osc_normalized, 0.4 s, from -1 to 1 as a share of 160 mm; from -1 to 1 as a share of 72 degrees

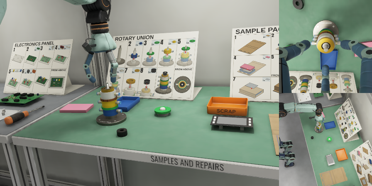R 536 -28 159, -1 -1 -100, 50 87 -1, 72, tips 0 -44 146, 38 22 147, -38 22 147. Camera -226 -483 352, 88 39 -28, 38 -92 -9

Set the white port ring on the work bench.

[0.003, 0.014, -0.232, 0.000, 0.000, 0.000, -0.01, 0.000, 0.000, 0.000, 0.000, 0.000, 0.000, 0.000, 0.000, 0.000]
